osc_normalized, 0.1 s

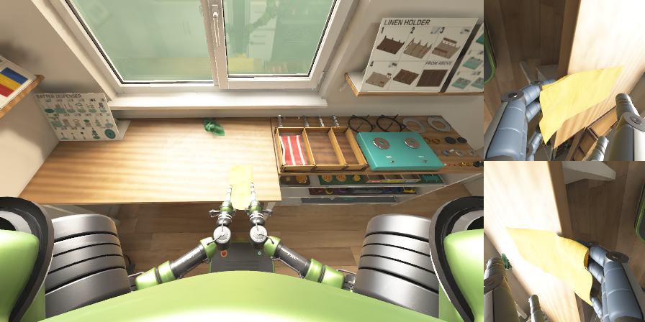R 367 -46 805, 58 12 -81, -82 7 -57, 101, tips 0 -97 133, 12 21 147, -12 22 147. L 363 53 805, 57 -13 -81, 82 6 57, 90, tips 0 87 139, 12 -20 146, -12 -20 146. Base. Head 0 58. Camera 100 0 1651, 53 0 -85, 0 -100 0

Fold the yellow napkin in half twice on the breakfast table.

[0.000, 0.000, 0.000, 0.000, 0.000, 0.000, -0.61, 0.000, 0.000, 0.000, 0.000, 0.000, 0.000, 0.000, 0.000, 0.000, 0.000, 0.000, 0.000, 0.000, 0.000, 0.000, -0.07, 0.000, -0.105, 0.039, 0.000, 0.000, 0.000, 0.000, 0.000, 0.000, 0.000, 0.000, 0.000, 0.000, 0.000]
